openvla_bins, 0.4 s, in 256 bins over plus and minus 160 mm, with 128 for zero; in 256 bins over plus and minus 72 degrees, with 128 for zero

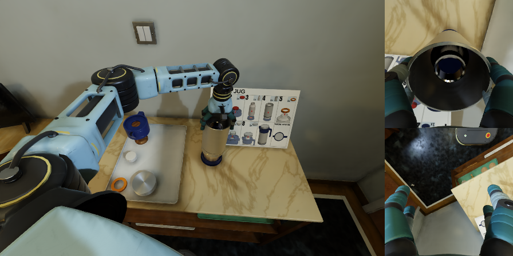R 426 204 241, 0 67 74, -83 -42 37, 112, tips 19 -66 131, 19 66 131, -19 66 131, -19 -66 131. L 98 -17 667, 0 67 74, -100 1 0, 97, tips 19 58 132, 19 -55 131, -19 -59 132, -19 59 132. Base. Head 34 48. Camera 735, 0 -67 -74

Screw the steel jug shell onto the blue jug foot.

128 128 128 128 128 128 255 128 128 128 128 128 128 128 128 128 128 128 128 129 145 146 128 128 128 188 128 128 128 128 128 127 128 128 128 128 128 128 128 128 128 128 128
